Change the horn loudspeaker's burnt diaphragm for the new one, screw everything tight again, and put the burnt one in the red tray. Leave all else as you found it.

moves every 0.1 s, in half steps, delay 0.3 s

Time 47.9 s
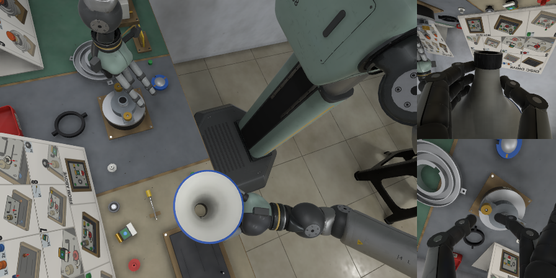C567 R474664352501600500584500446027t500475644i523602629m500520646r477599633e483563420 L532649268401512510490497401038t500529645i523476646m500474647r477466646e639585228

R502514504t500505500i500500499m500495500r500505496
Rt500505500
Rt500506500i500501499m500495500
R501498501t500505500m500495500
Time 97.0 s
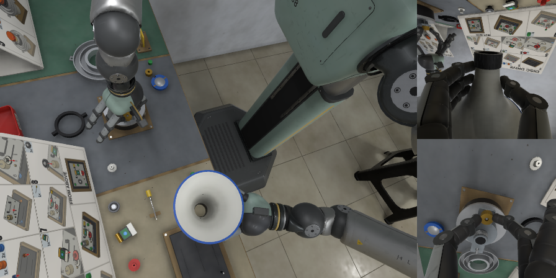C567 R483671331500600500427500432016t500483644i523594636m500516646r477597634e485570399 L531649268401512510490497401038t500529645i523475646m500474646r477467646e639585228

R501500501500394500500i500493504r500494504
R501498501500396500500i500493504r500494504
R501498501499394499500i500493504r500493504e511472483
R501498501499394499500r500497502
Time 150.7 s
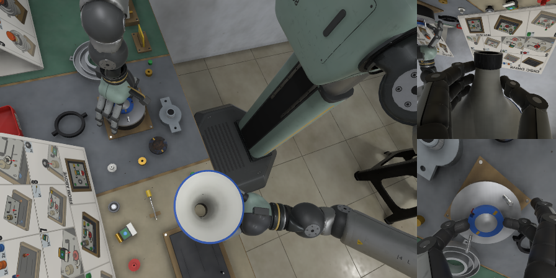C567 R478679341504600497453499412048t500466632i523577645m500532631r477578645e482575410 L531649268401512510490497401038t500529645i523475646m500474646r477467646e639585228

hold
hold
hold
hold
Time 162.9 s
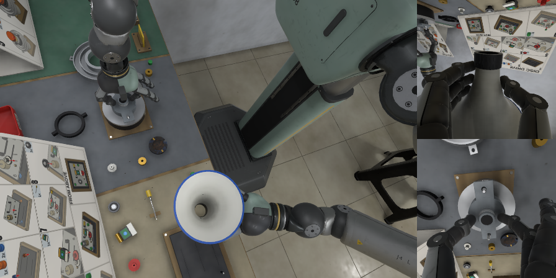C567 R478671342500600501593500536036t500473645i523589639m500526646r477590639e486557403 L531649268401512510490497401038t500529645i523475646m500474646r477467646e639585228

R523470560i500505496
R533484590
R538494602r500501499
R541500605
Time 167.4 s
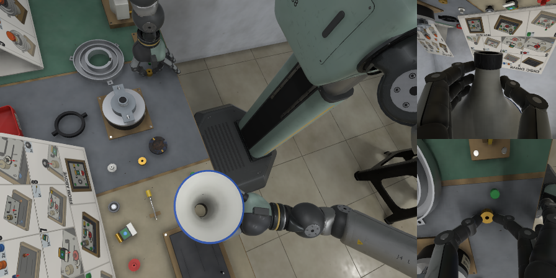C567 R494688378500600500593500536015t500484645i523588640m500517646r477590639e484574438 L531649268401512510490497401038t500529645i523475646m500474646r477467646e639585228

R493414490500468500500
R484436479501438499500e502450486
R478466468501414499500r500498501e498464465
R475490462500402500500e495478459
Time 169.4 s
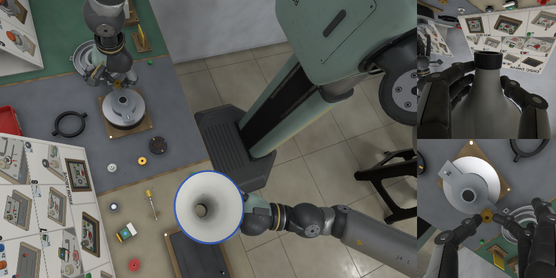C567 R475666353500600500404500530015t500484645i523578645m500517646r477578645e486550413 L532649268401512510490497401038t500529645i523475646m500474646r477467646e639585228

hold
R503504503
R506508503
R504510504
R502510504
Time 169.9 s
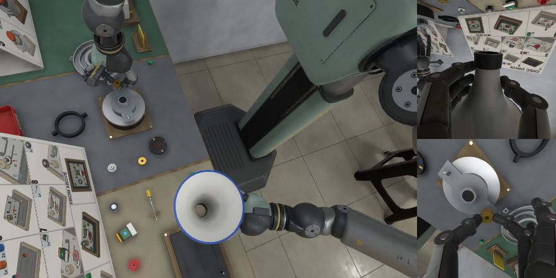C567 R475666353500600500404500529015t500484645i523578645m500517646r477578645e486550413 L532649268401512510490497401038t500529645i523475646m500474646r477467646e639585228

R500510503
R503508503
R503506503
hold
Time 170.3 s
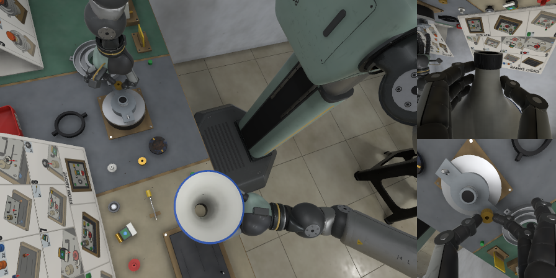C567 R475669353500600500404500530015t500484645i523578645m500517646r477578645e486552413 L532649268401512510490497401038t500529645i523475646m500474646r477467646e639585228

hold
R503498503500506500500
R503498503500544500500
R501500501500584500500e494518506
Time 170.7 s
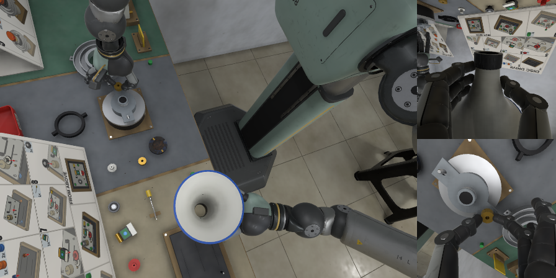C567 R475670353500600500404500530015t500485645i523578645m500517646r477578645e485553412 L531649268401512510490497401038t500529645i523475646m500474646r477467646e639585228

R501500501500602500500
R503500503500604500500
R502500504500604500500
R500500503500606500500
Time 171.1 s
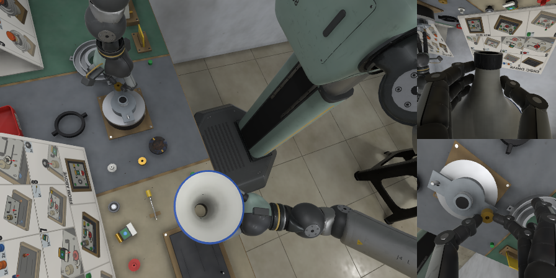C567 R475670353500600500418500558015t500484645i523578645m500517646r477578645e485554413 L531649268401512510490497401038t500529645i523475646m500474646r477467646e639585228

R502500504500606500500
R502500504500606500500e496522507
R502500504500606500500
R503500506500604500500
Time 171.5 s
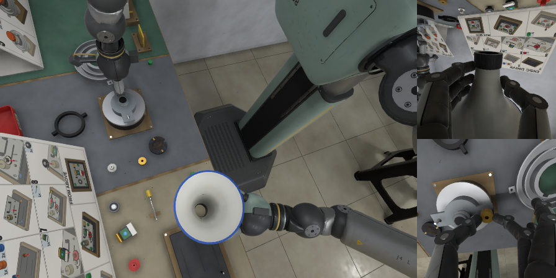C567 R475670352500600500482500598015t500484645i523578645m500517646r477578645e483560416 L532649268401512510490497401038t500529645i523475646m500474646r477467646e639585228

R502500507500606500500
R502500507500604500500
R504500507500606500500e499520501
R504500507500606500500e500506497
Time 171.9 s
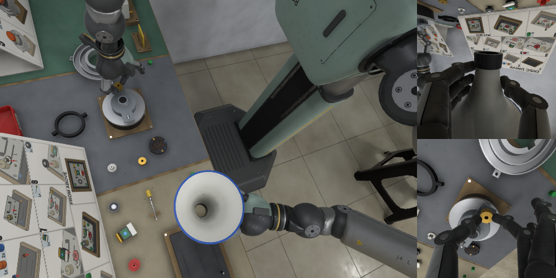C567 R475670352500600500558500581015t500483645i523578645m500516646r477578645e482565418 L532649268401512510490497401038t500529645i523475646m500474646r477467646e639585228

R504502507501606499500e500500497
R504502507501604499500e500508497
R504502507501606499500e500502494
R504502507501596499500t500510497m500489496e500500494
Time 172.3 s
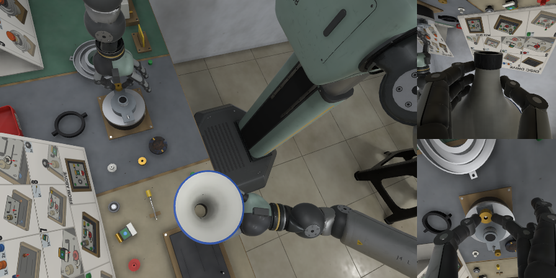C567 R475670352500600500599500516015t500482645i523578645m500515646r477578645e482569420 L531649268401512510490497401038t500529645i523475646m500474646r477467646e639585228

R504502507500562500500t500503499m500496499e500502497
Rt500499500m500500499
R507500507m500500499
R506500506501490499500t500499500m500500499
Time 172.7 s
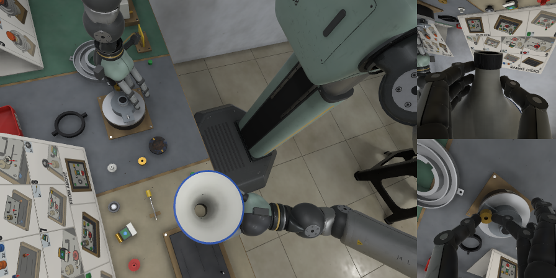C567 R474670352500600500583500444015t500482645i523578645m500515646r477578645e482569419 L531649268401512510490497401038t500529645i523475646m500474646r477467646e639585228

R501498501500454500500t500499500m500501500
R500498500500416500500t500497500m500503501
R500498500500398500500t500494500i500508496m500506501r500508496
R499498501500396500500t500494499i500515491m500505501r500514492e503476491
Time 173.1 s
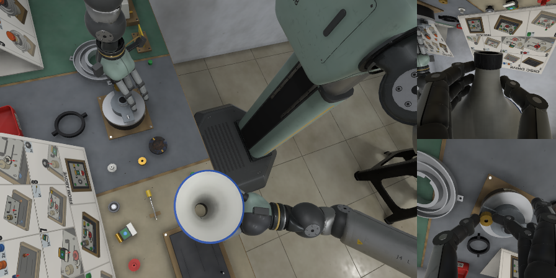C567 R475671353500600500578500438018t500480646i523578645m500517646r477578645e482569420 L532649268401512510490497401038t500529645i523475646m500474646r477467646e639585228

R501498501499394499500t500497499i500519488r500514492
R501500501500396500500t500500499i500515490r500513491e504474487
R501500501500396500500t500501500i500510492r500512491
R500498503500394500500i500506495r500509493
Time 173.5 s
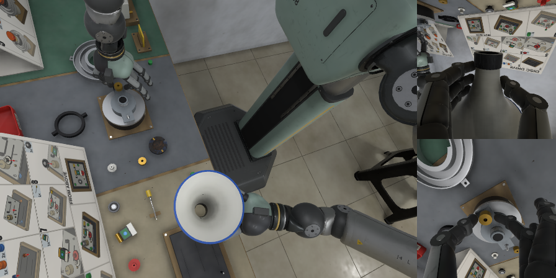C567 R475670353500600501600500502028t500476646i523585642m500521646r477584642e483565418 L532649268401512510490497401038t500529645i523475646m500474646r477467646e639585228

R502498504500394500500r500506495
R501498501497394500500e507472487
R501500501499396499500i500501499
R500498503500396500500e503490491
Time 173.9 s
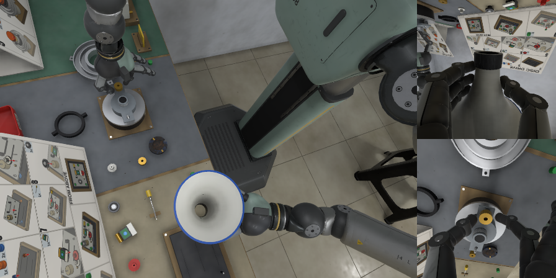C567 R475671353500600501569499572029t500475645i523600631m500522647r477600632e483560415 L532649268401512510490497401038t500529645i523475646m500474646r477467646e639585228

R500498503500396500500
R500500503500396500500e499504501
R501498501499396501500
R503498503499396499500t500502500m500498500e499506504
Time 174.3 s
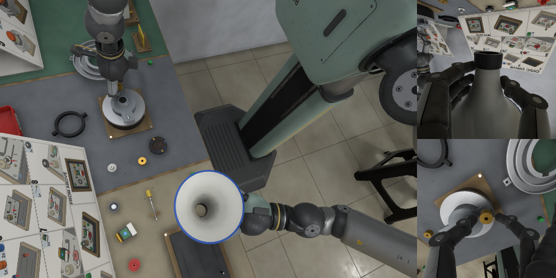C567 R475671352500600501498499600029t500476645i523602629m500522647r477602629e485555413 L532649268401512510490497401038t500529645i523475646m500474646r477467646e639585228

R501498501500394500500t500505500m500495500
R501500501500402500500m500495500
R501498501500438500500t500505500m500495500
Rt500505500m500499500
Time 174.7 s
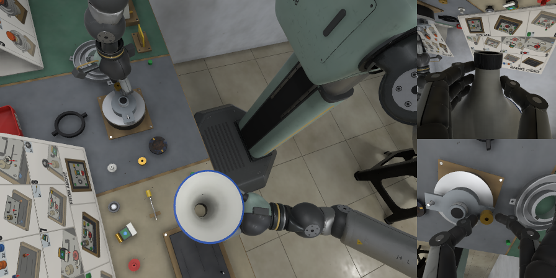C567 R475670352500600500428500570028t500476645i523602629m500522647r477602629e485555413 L532649268401512510490497401038t500529645i523475646m500474646r477467646e639585228

Rt500505500
Rt500502499m500495498
R500498503499508501500t500505498i500498502m500488496r500497502
R500500503499544501500t500509496i500496504m500481493r500494505
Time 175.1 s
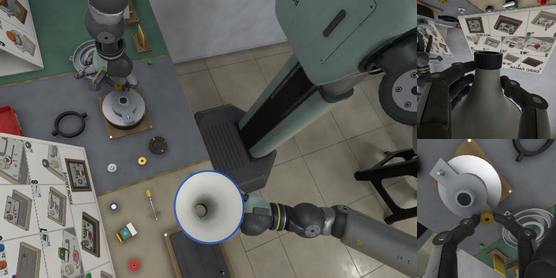C567 R475671352500600500404500529019t500482645i523602629m500519647r477602629e485553412 L532649268401512510490497401038t500529645i523475646m500474646r477467646e639585228

R501500501500582500500t500511495i500494505m500480492r500494505
R503498503500602500500t500512495i500494505r500494505
R503498503500604500500i500494505m500482493r500494505
R501498501500606500500t500511496i500493505r500493504
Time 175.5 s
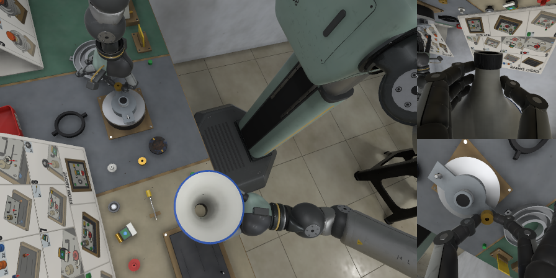C567 R475671352499600500409500542016t500483645i523601630m500517647r477599631e485554413 L532649268401512510490497401038t500529645i523475646m500474646r477467646e639585228

R501498501500604500500i500493505r500493504
R503500503500606500500i500493504r500493504
R503500503500606500500i500493504r500493504
R503498503500604500500i500493504r500494504e497518506
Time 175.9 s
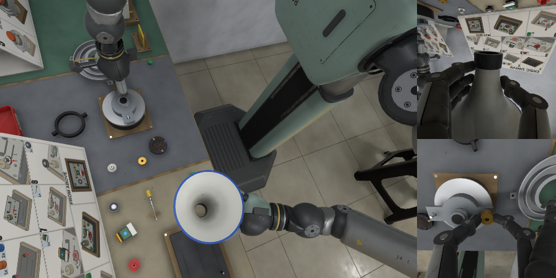C567 R475671352500600500464500593015t500483644i523594636m500516646r477592637e483560416 L531649268401512510490497401038t500529645i523475646m500474646r477467646e639585228

R503498503500604500500i500493504r500494503
R503500503500604500500i500494503r500494503
R504500504500606500500
R504498504500606500500e499508504
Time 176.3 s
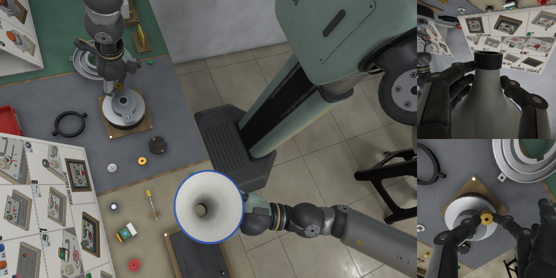C567 R475671352500600500541499591015t500483645i523585642m500516646r477584642e482566418 L531649268401512510490497401038t500529645i523475646m500474646r477467646e639585228

R503500503500606500500i500498501e500498497
R504500501500604500500e500500497
R503500503500604500500e500498497
R503498503500604500500
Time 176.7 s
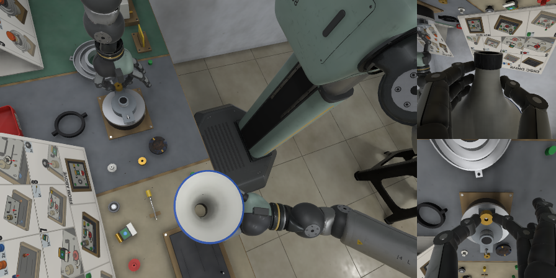C567 R475671352500600500594500535015t500482645i523580644m500515646r477578645e482570419 L531649268401512510490497401038t500529645i523475646m500474646r477467646e639585228

R503498503500598500500t500509497m500488496e500504497
R503500503500560500500t500503499m500496499
Rt500499500m500500499
Rm500501500
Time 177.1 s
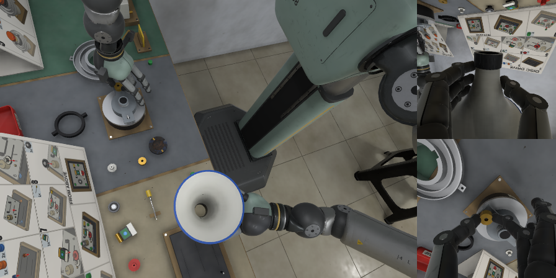C567 R474671352500600500591500459015t500482645i523578645m500515646r477578645e482570419 L531649268401512510490497401038t500529645i523475646m500474646r477467646e639585228

R503500503500492500500t500499500
R501498501500456500500m500501500
R501498501500416500500t500497500m500503500e501478493
R501498501499398499500t500495500i500508496m500506500r500508496
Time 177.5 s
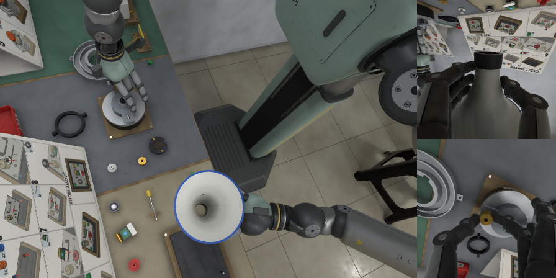C567 R475671352500600500577500436018t500481645i523578645m500517646r477578645e482570419 L532649268401512510490497401038t500529645i523475646m500474646r477467646e639585228

R501498501500396500500t500495499i500514492m500505500r500514492
R500498503500396500500t500497499i500514492m500503500r500514492e504476487
R501498501500394500500t500499500i500513491r500513491
R500498503500396500500i500512491r500511492
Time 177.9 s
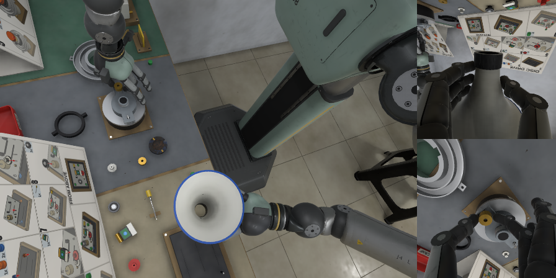C567 R475671352500600500599500483024t500478645i523579645m500520647r477579644e482566418 L531649268401512510490497401038t500529645i523475646m500474646r477467646e639585228

R500498503497396500500t500501500i500509493r500509493e505474486
R501500501499396499500i500506495
R501498501500396500500r500503497
R500498503499396501500
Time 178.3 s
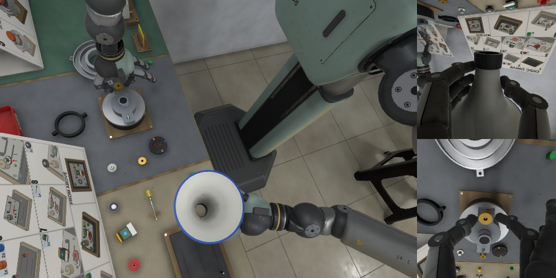C567 R475671352500600501582499558030t500475645i523596634m500522647r477596634e483561415 L532649268401512510490497401038t500529645i523475646m500474646r477467646e639585228

R502498504499396501500e503494494
R502500504500394500500e500500500
R500500503500396500500e499506501
R501498501500396500500e500502497
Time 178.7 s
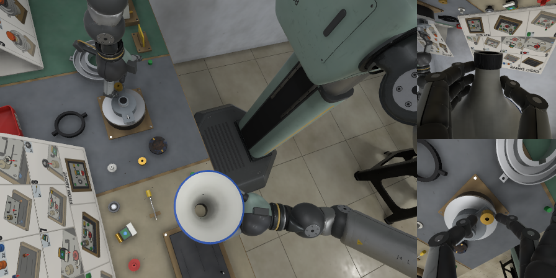C567 R475671352500600500518500598029t500476645i523602629m500522647r477601630e485556413 L532649268401512510490497401038t500529645i523475646m500474646r477467646e639585228

R503500503500396500500t500500501m500498500r500501500e500502497
R501498501500396500500t500504500m500495500
R501498501500402500500
R501498501500440500500t500505500m500495500
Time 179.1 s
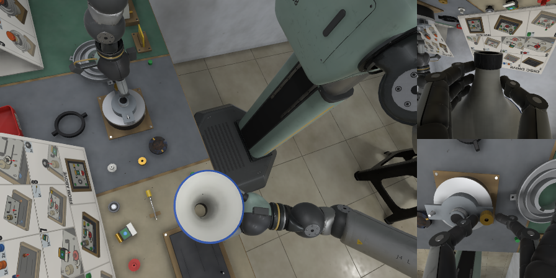C567 R475671352500600500443500582028t500477644i523602629m500522647r477602629e485556413 L531649268401512510490497401038t500529645i523475646m500474646r477467646e639585228

R500500503500478500500t500505500m500499500
R500498503t500504500
Rt500501500m500498499
R501498501500508500500t500504498i500498501m500491497r500499501
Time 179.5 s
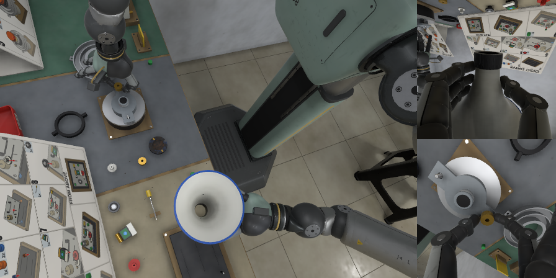C567 R475671352500600500405500531021t500480645i523602629m500519647r477603629e485553411 L532649268401512510490497401038t500529645i523475646m500474646r477467646e639585228

R500498503500544500500t500508496i500494505m500484494r500495504
R500498503500582500500t500511495i500494505m500481492r500492507
R501498501499602501500i500494505m500482493
R503498503499606501500i500494505r500494505
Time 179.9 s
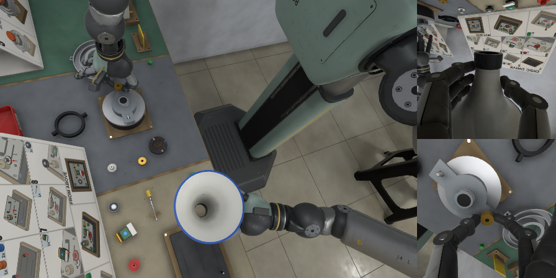C567 R475671352500600500405500531018t500482645i523602630m500518647r477603629e485553411 L532649268401512510490497401038t500529645i523475646m500474646r477467646e639585228

R503498503500606500500i500493505r500493505
R503498503500604500500i500493504
R503498503500606500500i500493504r500496503
R503498503500606500500i500493504r500496502
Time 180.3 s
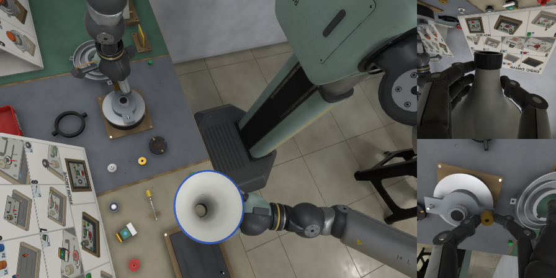C567 R474671352499600500447500585016t500483644i523595635m500517646r477595636e484559415 L531649268401512510490497401038t500529645i523475646m500474646r477467646e639585228

R503498503500604500500i500493504e496522510
R503498503500604500500i500493504r500498501
R504498501500606500500t500511496i500494503r500496502
R504498501500604500500r500495503
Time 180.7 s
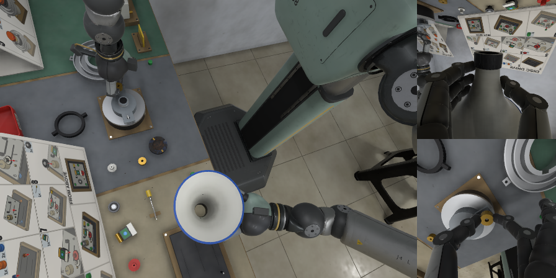C567 R474671352500600501523499597016t500483644i523586641m500516646r477589640e483565417 L531649268401512510490497401038t500529645i523475646m500474646r477467646e639585228

R504500501499604501500e499512504
R503500503499604501500e500496500
R501498501500606500500
R501498501500606500500e500496497
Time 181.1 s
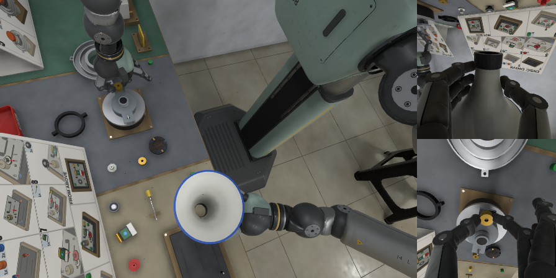C567 R474671353500600501585499553016t500482644i523579645m500516646r477584642e482570419 L531649268401512510490497401038t500529645i523475646m500474646r477467646e639585228

R501500501500606500500e500496497
R503498500500598500500t500509497m500488496
R501498501500560500500t500503499m500496499
Rt500500499m500501500
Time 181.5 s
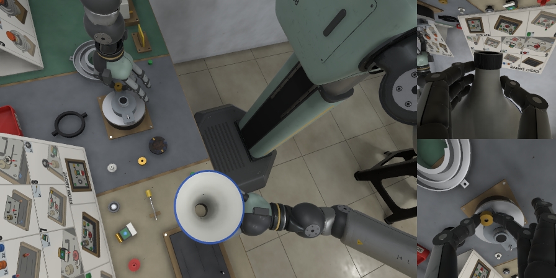C567 R474671353500600500597500477016t500482644i523579645m500516646r477582644e482570419 L532649268401512510490497401038t500529645i523475646m500474646r477467646e639585228

Rt500499500
R503498500500492500500
R501498501499456499500t500499500m500501500
R500498503499416499500t500498500m500503500e501478493
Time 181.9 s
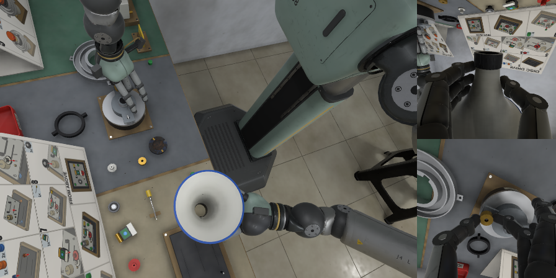C567 R474671353500600500577500436018t500481645i523579645m500517647r477582644e482571419 L531649268401512510490497401038t500529645i523475646m500474646r477467646e639585228

R502498504500398500500t500497500m500504500
R501498501499396501500
R503498503500396500500i500512494m500502500r500510494
R502496504500396500500i500516491m500502500r500512492
